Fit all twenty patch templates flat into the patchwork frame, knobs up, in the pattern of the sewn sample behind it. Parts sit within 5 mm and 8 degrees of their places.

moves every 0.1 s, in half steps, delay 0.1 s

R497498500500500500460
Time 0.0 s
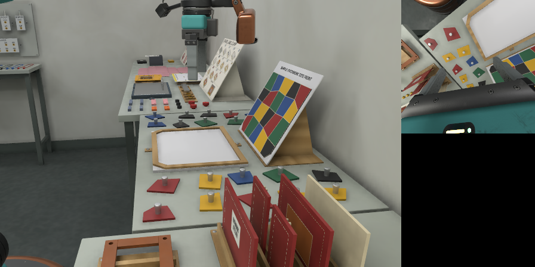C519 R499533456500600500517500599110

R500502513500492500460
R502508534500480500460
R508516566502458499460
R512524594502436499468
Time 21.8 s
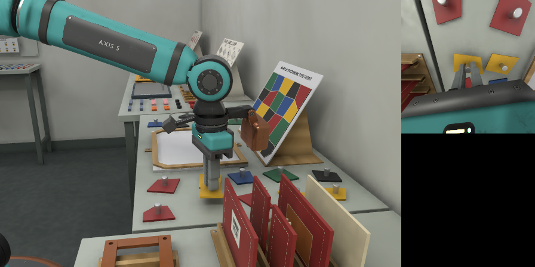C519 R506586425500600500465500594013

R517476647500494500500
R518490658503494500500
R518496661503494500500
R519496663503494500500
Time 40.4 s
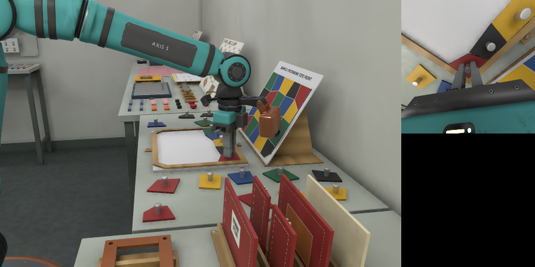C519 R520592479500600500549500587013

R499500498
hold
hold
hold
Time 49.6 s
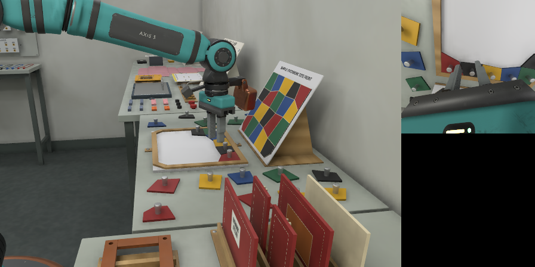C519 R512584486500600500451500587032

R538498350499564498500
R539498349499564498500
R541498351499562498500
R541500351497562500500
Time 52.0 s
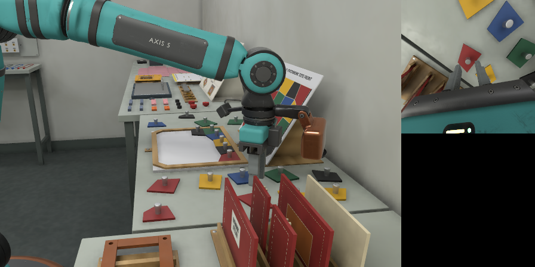C519 R530584422500600500542500591032

R497552500
R497562500
R497548500
hold
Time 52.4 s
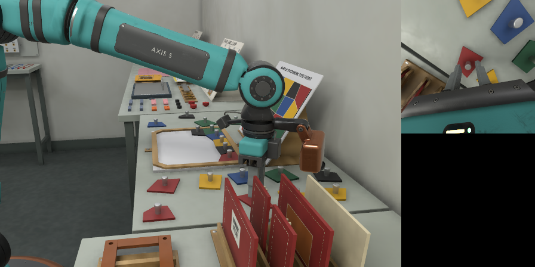C519 R529592422500600500542500591032

R497508500
hold
R500498500500500500468
hold
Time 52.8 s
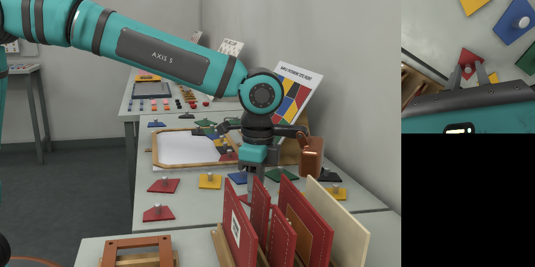C519 R529594422500600500542500591032

hold
hold
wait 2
R495472504
R493446514500494500500
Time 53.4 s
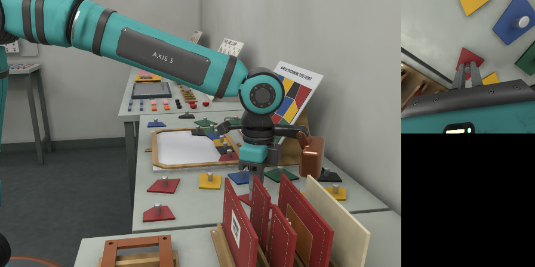C519 R529594422500600500542500591013

R486430543502468499500
R475436574502440499500
R469456601500414500500
R464474614500402500500
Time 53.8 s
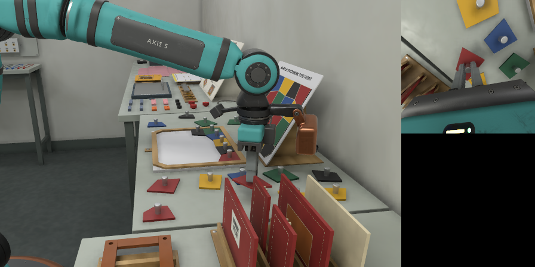C519 R527584430500600500522500597013

R462488621500394500500
R462496624501392502500
R461496623503392500500
R461498623503392500500
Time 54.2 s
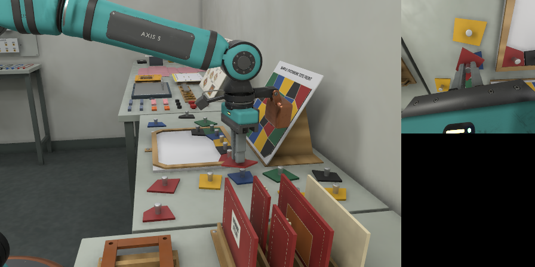C519 R521582450500600499463501593013

R461498623503394500500
R461498623501392502500
R461498623501392502500
R461498623501392502500
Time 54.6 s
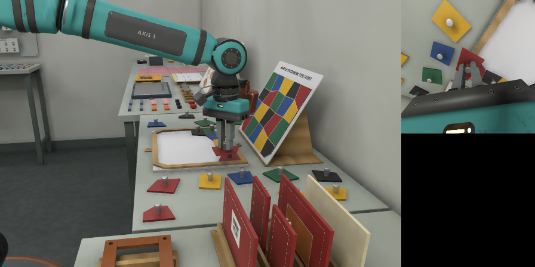C519 R515582470500600500416500555013

R461500623501392502500
R461500623503392500500
R461500623503392500500
R461498623503394500500
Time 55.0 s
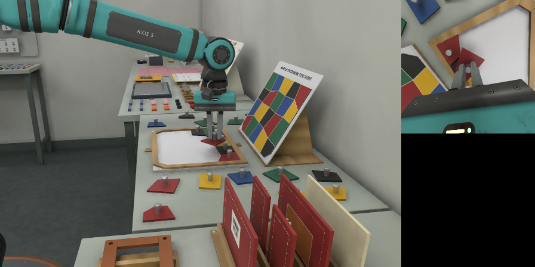C519 R509582490500600500400500496013

R461498623500394500500
R461500620500394500500
R465508612500402500500
R469516595501414502500
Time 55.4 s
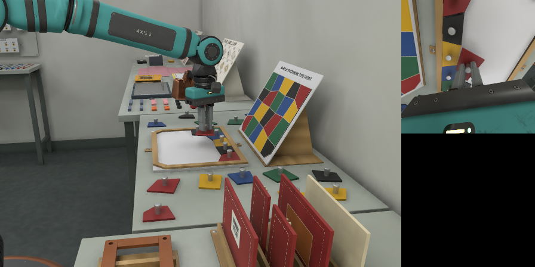C519 R503582510500600499421500439013

R479528563501442502500
R488534533
R495532509
R496524501
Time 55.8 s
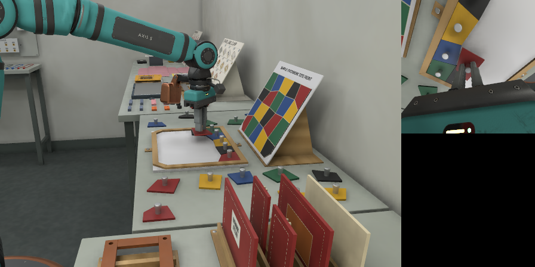C519 R500587520500600500444500417013

hold
hold
R499498498
hold
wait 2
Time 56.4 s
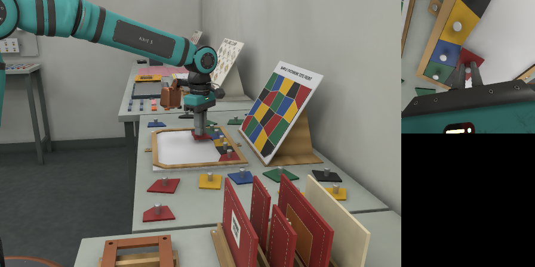C519 R500590521500600500444500417013

hold
hold
R497496497
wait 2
R499504498
R500510497
R502512499
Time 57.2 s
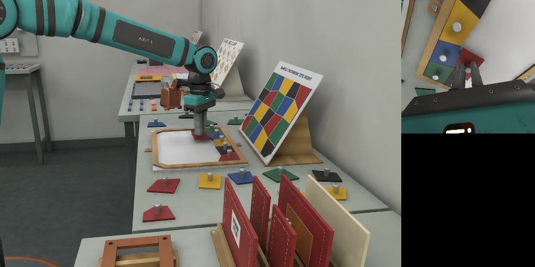C519 R500590520500600500444500417013

R503506500
R500502500
R500500500502500499519
hold
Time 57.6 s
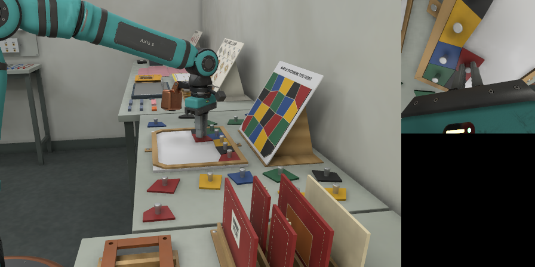C519 R500592520500600500444500417013

hold
hold
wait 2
R499470498
R502446506500502500500
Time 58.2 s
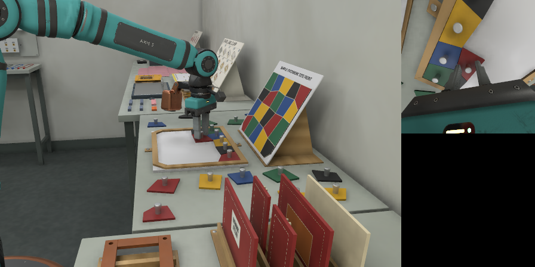C519 R500592520500600500444500417032

R521442535500508500500
R543458571500514500500
R561482597500518500500
R569492609500522500500
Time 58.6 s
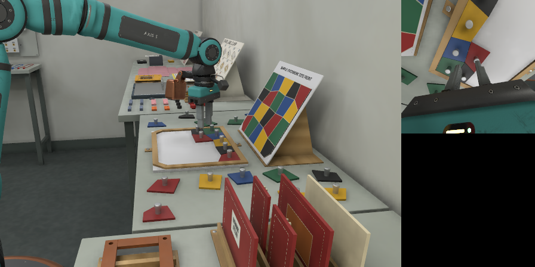C519 R505584527500600500440500420032

R570496611500522500500
R568496612500522500500
R568498612500522500500
R568500612502522499500
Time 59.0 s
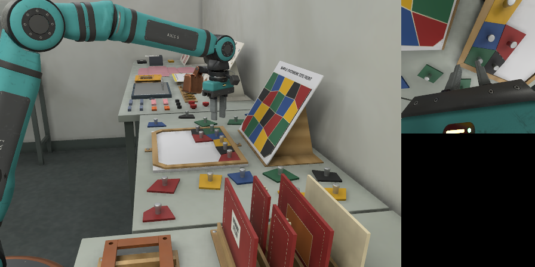C519 R517584546499600500431499428032

R568500612500522497500
R567500608500522497500
R557498595502520499500
R546498576502516499500
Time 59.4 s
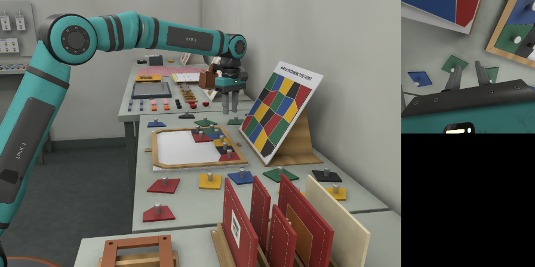C519 R528584564500600499422500438032

R528496544
R512496521
hold
hold
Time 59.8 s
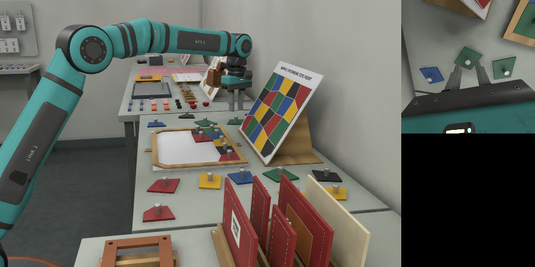C519 R533584572500600500419500442032

hold
R499526498
R499552498
R499560498
R500546500
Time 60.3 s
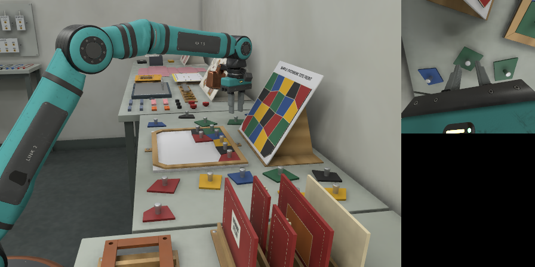C519 R533588572500600500419500442032

hold
hold
hold
R497498497500502500468
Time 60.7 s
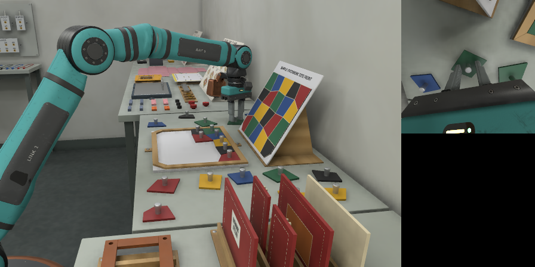C519 R533594572500600500419500442032

hold
hold
R497496500
hold
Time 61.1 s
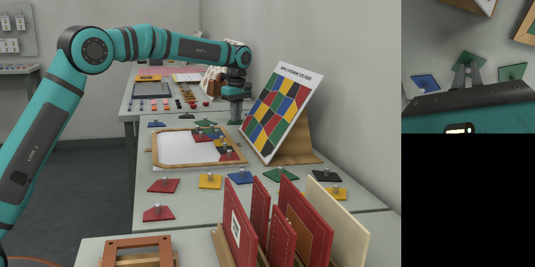C519 R533594572500600500418500443013

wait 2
R495470494500498500500
R492446484
R476428452500494500500
R461432418500490500500
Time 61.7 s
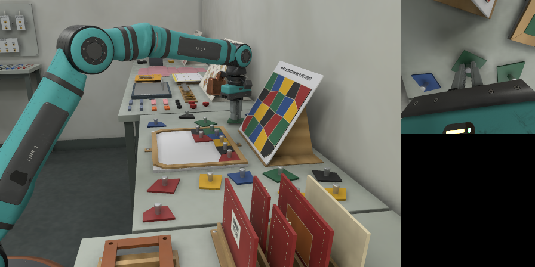C519 R533591572500600500419500442013

R448454385500484500500
R440472366500482500500
R435488357500482500500
R432494354500482500500
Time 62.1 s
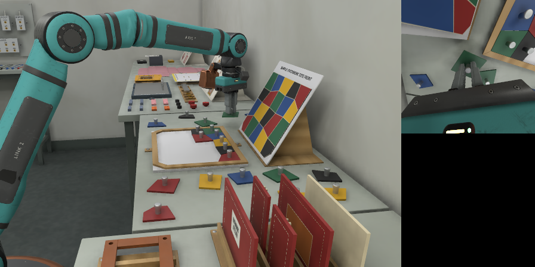C519 R526582556500600500423500436013

R432496354498482501500
R432496354498480501500
R432498354498480501500
R432500357498482501500
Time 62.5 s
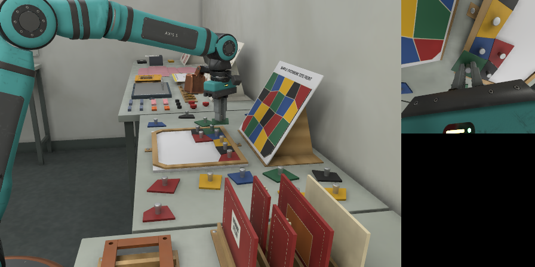C519 R515582532500600500431500428013

R438506367500484500500
R446514387500486500500
R465526423
R480534460
